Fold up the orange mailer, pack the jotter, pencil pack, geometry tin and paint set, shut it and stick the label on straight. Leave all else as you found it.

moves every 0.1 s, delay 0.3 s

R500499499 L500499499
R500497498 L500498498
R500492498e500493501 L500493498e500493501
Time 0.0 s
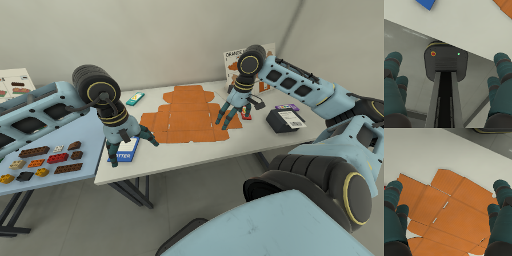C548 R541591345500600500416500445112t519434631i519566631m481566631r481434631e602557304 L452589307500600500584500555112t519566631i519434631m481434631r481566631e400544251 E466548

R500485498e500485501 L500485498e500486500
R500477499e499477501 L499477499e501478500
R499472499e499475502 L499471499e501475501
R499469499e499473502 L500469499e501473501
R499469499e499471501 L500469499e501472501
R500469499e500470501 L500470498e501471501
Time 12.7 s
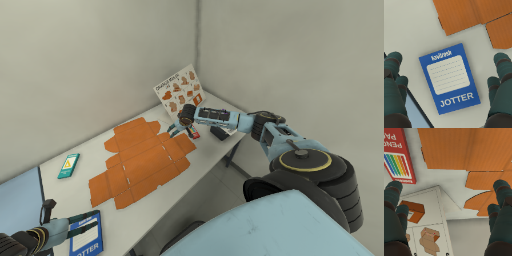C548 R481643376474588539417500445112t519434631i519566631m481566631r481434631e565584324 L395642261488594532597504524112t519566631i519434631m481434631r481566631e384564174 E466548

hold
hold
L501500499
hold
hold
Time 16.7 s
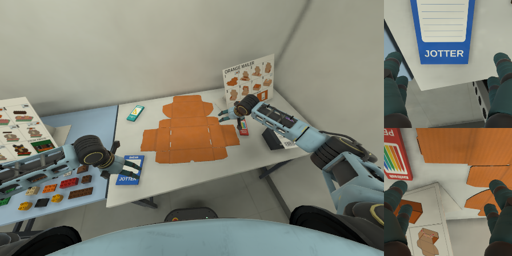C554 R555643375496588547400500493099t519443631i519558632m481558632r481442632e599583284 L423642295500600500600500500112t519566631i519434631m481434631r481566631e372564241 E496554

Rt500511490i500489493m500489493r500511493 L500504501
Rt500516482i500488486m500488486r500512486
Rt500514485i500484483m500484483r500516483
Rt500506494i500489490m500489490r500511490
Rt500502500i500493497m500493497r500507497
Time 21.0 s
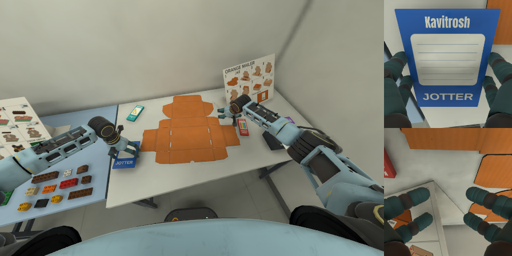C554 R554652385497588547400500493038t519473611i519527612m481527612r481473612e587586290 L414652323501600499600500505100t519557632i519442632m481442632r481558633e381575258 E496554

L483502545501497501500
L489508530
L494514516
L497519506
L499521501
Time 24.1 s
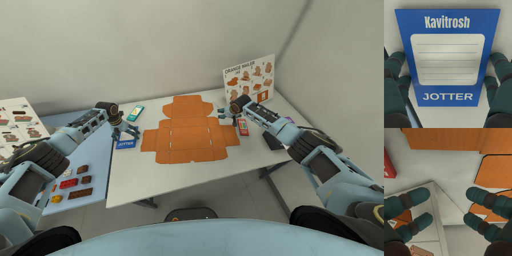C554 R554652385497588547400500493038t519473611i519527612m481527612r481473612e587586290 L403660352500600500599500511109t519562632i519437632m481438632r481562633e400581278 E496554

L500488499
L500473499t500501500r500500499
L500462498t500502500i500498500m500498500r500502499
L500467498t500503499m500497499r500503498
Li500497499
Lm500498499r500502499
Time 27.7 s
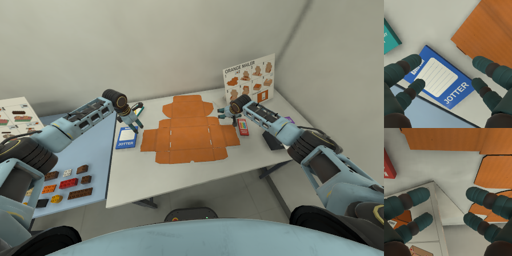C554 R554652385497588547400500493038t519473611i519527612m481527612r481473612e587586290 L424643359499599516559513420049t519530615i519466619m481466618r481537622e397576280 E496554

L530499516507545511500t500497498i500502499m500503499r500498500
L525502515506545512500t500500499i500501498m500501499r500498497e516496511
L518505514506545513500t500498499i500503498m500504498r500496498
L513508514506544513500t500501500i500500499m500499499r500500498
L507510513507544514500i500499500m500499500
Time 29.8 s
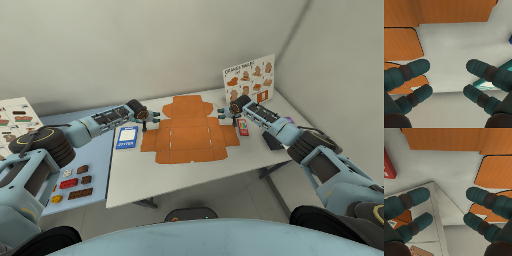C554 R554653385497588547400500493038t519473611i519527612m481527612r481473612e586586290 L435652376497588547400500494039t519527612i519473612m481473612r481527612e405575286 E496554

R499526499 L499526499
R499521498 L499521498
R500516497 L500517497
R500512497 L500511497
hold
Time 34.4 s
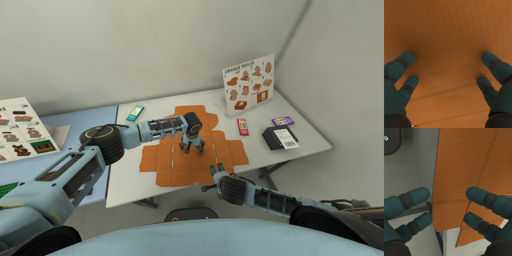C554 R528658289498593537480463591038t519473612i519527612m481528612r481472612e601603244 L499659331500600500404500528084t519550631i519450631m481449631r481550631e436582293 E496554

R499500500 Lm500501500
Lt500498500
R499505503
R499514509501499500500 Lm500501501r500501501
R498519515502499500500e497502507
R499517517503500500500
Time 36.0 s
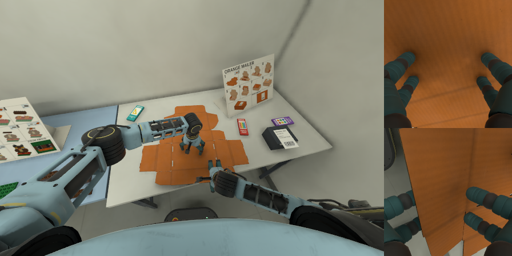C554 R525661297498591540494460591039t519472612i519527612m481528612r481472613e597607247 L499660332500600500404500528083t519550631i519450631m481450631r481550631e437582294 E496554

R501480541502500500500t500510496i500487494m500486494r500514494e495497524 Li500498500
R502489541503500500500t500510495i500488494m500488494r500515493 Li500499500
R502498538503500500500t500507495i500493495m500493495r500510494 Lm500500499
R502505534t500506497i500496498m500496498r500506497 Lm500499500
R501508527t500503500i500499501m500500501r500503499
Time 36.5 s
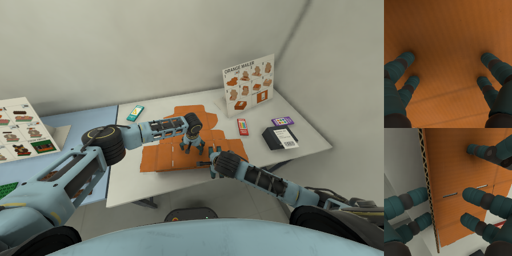C554 R525649310498591541494459591030t519475611i519521609m481521609r481476611e595607255 L499660332500600500404500528084t518549631i519449631m481451631r481550631e437582293 E496554

R500507519i500500502r500501500 Lt501500500
R499503504t500500501i500501501m500501501
R499496487t500499499i500500499m500500499r500499500
R498493478t500504502i500498503m500498503r500503503 Li500501500
R497495479t500503502r500503502
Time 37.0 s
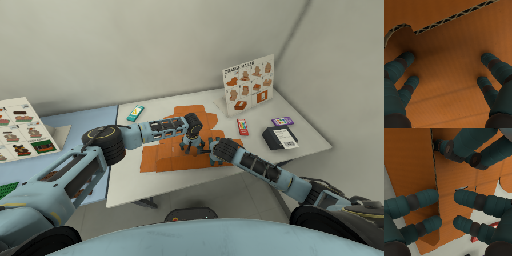C554 R526650323498590543494457590015t519483608i519514606m481514606r481485607e592607260 L499660332500600500404500528084t518549631i519449631m481450631r481550631e437582293 E496554

R492500479t500498502i500498503m500498503r500498502 Lt500501500
R486505473i500496501m500496501
R481509468498500500500i500495500m500495500
R480510469497500500500i500495500m500495500
R482510473495500500500i500495500m500495500 Lt499500500m500498500r500499499
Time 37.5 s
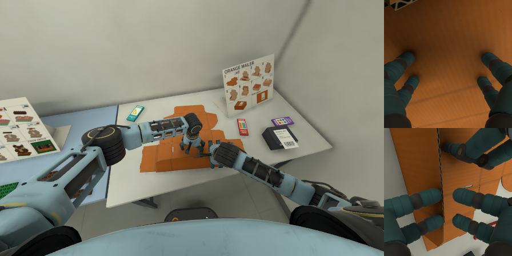C554 R525648317497590544494456590011t519485609i519513609m481513609r481486609e593607258 L499660332500600500404500528084t519550631i519449631m481451631r481551631e437582293 E496554

R484510476495500500500i500497500m500497500
R488508481496500500500t500504498i500496497m500496497r500506497
R492505488497500500500t500508495i500492493m500492493r500512493 Li500501500r500500501
R495503493t500511493i500489489m500489489r500515490 L497501501t500501501r500500501
R495502496t500508495i500490492m500490492r500512492 L496491504
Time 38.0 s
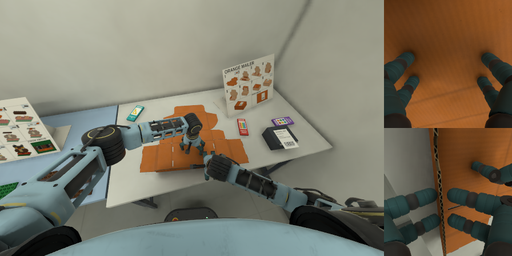C554 R517652304497592539494461592009t519481609i519506609m481506609r481483609e588611253 L499660331500600500404500528084t518550631i519449631m481450631r481550630e437582293 E496554

R494501496t500506497i500492494 L493482508500500499500t500491494i500511493m500510492r500488490
R494500496i500492495m500491494r500510494 L490476511501498498500t500489491i500513489m500512490r500488489
L482478513501493495500t500486487i500516485m500516486r500484485
L472484516501486492500t500485485i500515485m500516485r500485486
Ri500492494r500511493 L462489520501480488500i500510491m500511490r500490491
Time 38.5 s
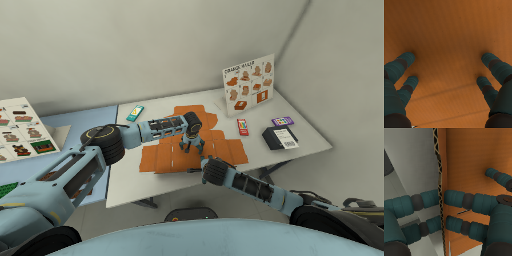C554 R515654301497593537494463593000t519488606i519502605m481502605r481489606e587612252 L498658332500600500404500528081t518549631i519452630m481451630r481548630e436581293 E496554

L455492523502476486500t500496498i500507498m500508498r500493498
L451493525502474484500t500497497i500503497m500503497r500498497
R499500499 L450494525502473484500t500496498i500505498m500505498r500495498
L451495528502472484500t500491495i500511494m500511494r500489494
L453496531503472483500t500499500i500501499m500501499r500499499
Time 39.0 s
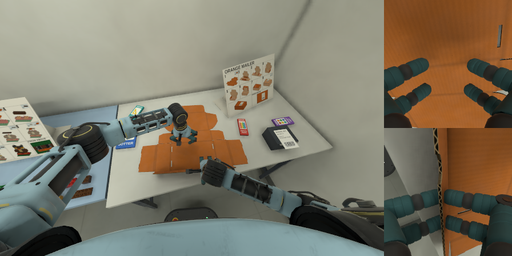C554 R514654301497593537494463593000t519488606i519502606m481502606r481489607e586612252 L487651340512599503401511509041t519529613i519472614m481471614r481528614e422580292 E496554

L457499535505472483500t500496497i500506496m500506496r500494496
L462502539508473483500t500504500i500495500m500495500r500506500e482505486
L466505541510474484500
L470507542511475485500
L477510536509479487500i500497501r500503501
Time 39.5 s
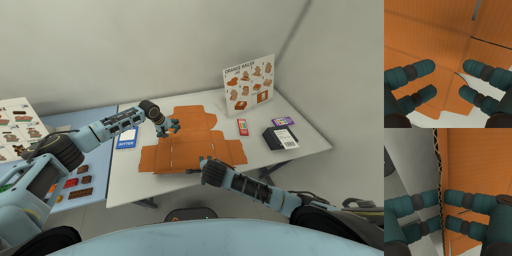C554 R515654301497593537494463593000t519488606i519502606m481502606r481489607e586612252 L469649352532594514410535472029t519524611i519478610m481478611r481522610e407581284 E496554

L484513526507485491500
L492517516504491495500
L498523508
L501523503
L502516500
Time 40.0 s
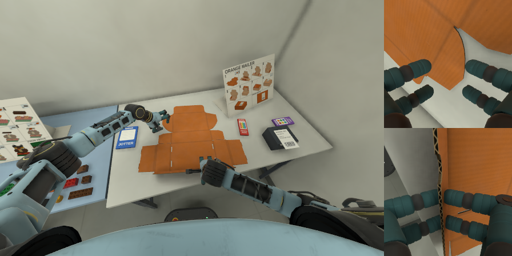C554 R515654301498593537494463593000t519488606i519502606m481502606r481489607e586612252 L458652369542583536432555451036t519526611i519474611m481474610r481526610e405585281 E496554

L502507500
hold
Rr500511491
hold
hold
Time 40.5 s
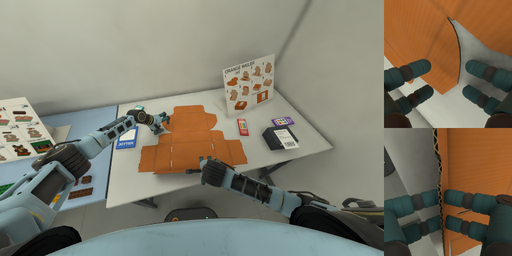C554 R514654301498593537494463593000t519488606i519502606m481502606r481489607e586612252 L457660371542582539435557450036t519526611i519474611m481474610r481526611e410588281 E496554

hold
R500488501497499500500 L500499499
R500476503494499501500e496499513 L499499499
R499466505492499502500e493499518 L498499500
R499464506492500502500 L497500500
R499462506491500502500 L498500500501499500500
R500464506492500501500 L500500501
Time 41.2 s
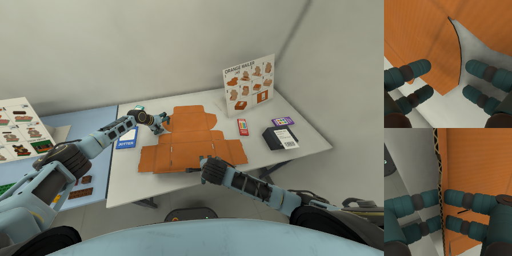C554 R515651301497594535494465594000t519488606i519502606m481502606r481489607e586612254 L457660371541582540435557450036t519526611i519474611m481474610r481526611e410588281 E496554

R499473504494499501500 L509499506
L518499512
R500494500 L526498516
R501500499 L527498516
R501511497503500500500 L520498511
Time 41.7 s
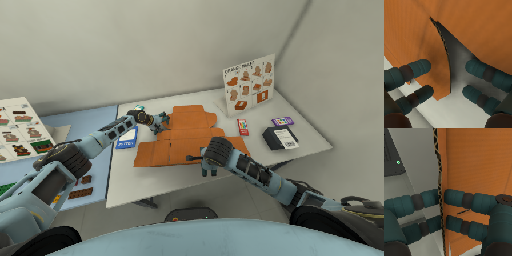C554 R514637303495597524495476597000t519488607i519502606m481502606r481489607e582612260 L457660372541582540436557450036t519526611i519474611m481474610r481526611e411588282 E496554

R501523495505500499500
R501531493508500499500
R500534491509500498500
R500535491509500498500
R501534492509500498500t500504497i500494495m500494495r500509493
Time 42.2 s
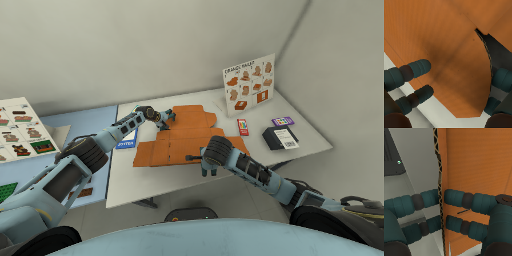C554 R514638303495597525495475597000t519488607i519502606m481502606r481489607e582612259 L465660378541582540436557450036t519526611i519474611m481474610r481526611e421588286 E496554

R501524494t500501499i500498498m500498498r500503498
R501513496t500499500i500501500m500501500r500499500
Rt500497500i500503500m500503500r500497500
Rt500495500i500505500m500505500r500495499
Rt500485505i500521503m500522502r500485503
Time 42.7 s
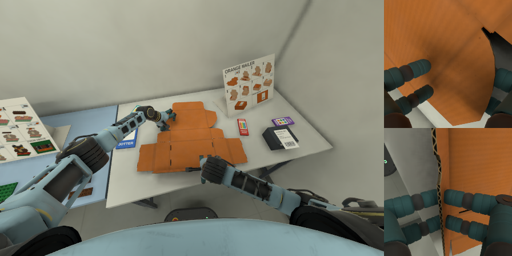C554 R514652301498593536494464593000t519488607i519502606m481503606r481489607e586612253 L465660378541582541436558450036t519526611i519474611m481474610r481526611e421588287 E496554

Rt500475517i500538516m500535516r500471518
Rt500469523i500537524m500536523r500472523
Rt500479517i500526519m500525519r500480518
Rt500490508i500512510
Ri500507504m500508504r500494503
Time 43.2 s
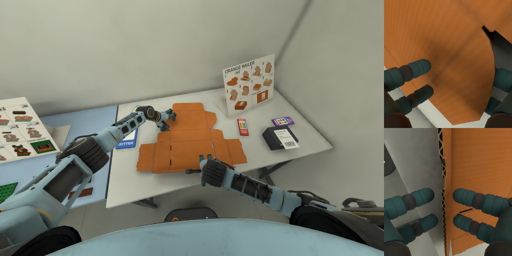C554 R515653300498593537494463593029t519473613i519519611m481520611r481475612e586612252 L465660378541582541436558450036t519526611i519474611m481474610r481526611e421588287 E496554

hold
Rm500503501r500497501
hold
hold
hold
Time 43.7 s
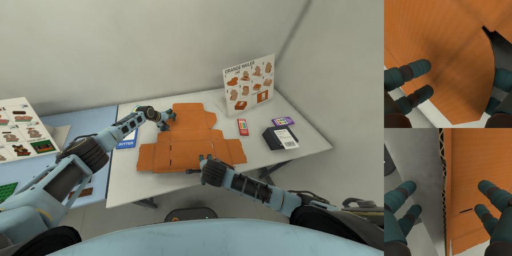C554 R515653300498593537494463593078t519452631i519547630m481547630r481453630e586612252 L465660378541582541436558450036t519526611i519474611m481474610r481526611e421588287 E496554

R500498499
R499490495
R498481491499499500500
R497472488497498499500
R497469489496495499500
R497474498494486496500e495497520
R499481508492475493500
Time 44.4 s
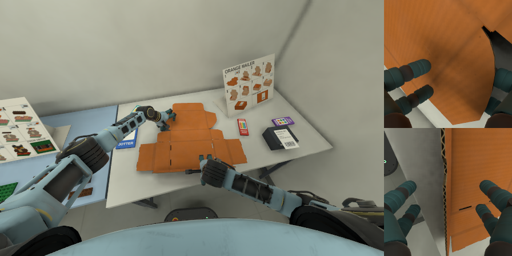C554 R514650299497593537493463593079t519452631i519548631m481548631r481452631e586612252 L465660378541582541436558450036t519526611i519474611m481474610r481526611e421588287 E496554

R499487518490465491500
R500489523488459490500
R499490526488456490500
R499492526488455490500
R499497524489454490500
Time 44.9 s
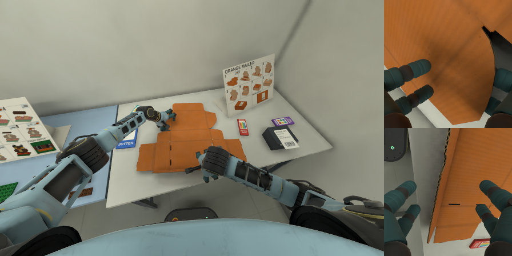C554 R513641300496597526464474590079t519452631i519548631m481548631r481452631e585611260 L465660378541582541436558450036t519526611i519474611m481474610r481526611e421588287 E496554

R500502522491454492500
R500508518492453494500
R500513516494453497500
R501518513494453498500
R501523511495456498500
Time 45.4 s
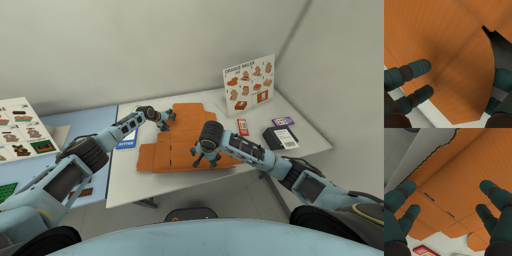C554 R513640310499600508414495551079t519452631i519548631m481548631r481452631e582604275 L465660378541582541436558450036t519526611i519474611m481474610r481526611e421588286 E496554

R501537508497469499500
R500549504
R500548501500494500500
R500538499
R501522499
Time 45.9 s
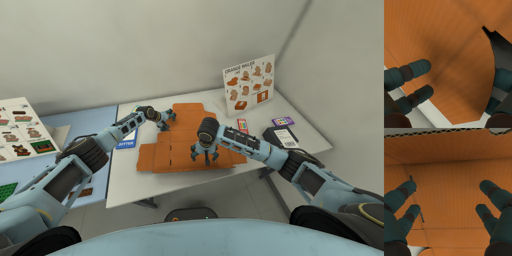C554 R513650315500600500400500495079t519452631i519548631m481548631r481452631e582599281 L465660378541582541436558450036t519526611i519474611m481474610r481526611e421588286 E496554

hold
hold
Rt500500501
Ri500501501m500501501
Rr500501501
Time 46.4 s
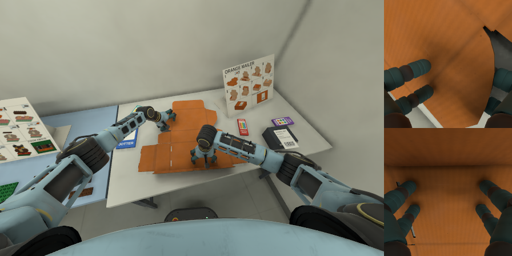C554 R513660317500600500400500492079t519452631i519548631m481548631r481451631e581601281 L465660378541581541436558450037t519527611i519474611m481474610r481526611e422588287 E496554

L500497501
L498493502500500499500
L498486501502505500500
Rr500502501 L500476497505514503500
Rr500502500 L502469492507525506500t500499499i500502499m500502499r500498499
L502466488509534507500t500495498i500507497m500507497r500493497e481487501
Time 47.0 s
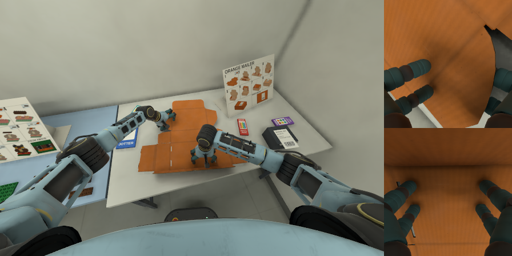C554 R513660317500600500400500492079t519452631i519548631m481548631r481451631e580601281 L465659379542581541436558450037t519527611i519474611m481474610r481526611e422588288 E496554

Rt500499500 L502466485509540507500t500492496i500511495m500511495r500489495
L502468483509543506500t500489494i500514492m500514492r500485492
L501469482510544505500
Rt500499501i500502501 L499468480511545505500t500491495i500507497m500507497r500493497
L497469478513546504500t500492495i500505498m500506498r500495498
